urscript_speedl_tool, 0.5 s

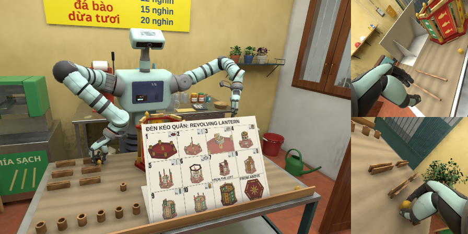R -312 485 770, 0 99 -12, -89 -6 -46, 5, tips 13 26 104, 14 50 106, 6 37 57. L 312 318 1030, 0 100 0, 12 0 99, 29, tips 12 -19 104, 17 -60 106, 3 -60 105. Base. Camera 510, 1 33 94, 100 -3 0

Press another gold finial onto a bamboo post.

speedl(in_tool([0.005, 0.005, -0.053, 0.00, 0.00, 0.00]), a=5) # right
rq_move(255) # right
set_thumb([0.000, 0.000, 0.000]) # right
set_index([0.000, 0.000, 0.000]) # right
set_middle([0.000, 0.001, -0.006]) # right
speedl(in_tool([0.000, 0.000, 0.000, 0.00, 0.00, 0.00]), a=5) # left
rq_move(163) # left
set_thumb([0.000, 0.000, 0.000]) # left
set_index([0.000, 0.000, 0.000]) # left
set_middle([0.000, 0.000, 0.000]) # left
set_base([0.000, 0.000, 0.000])
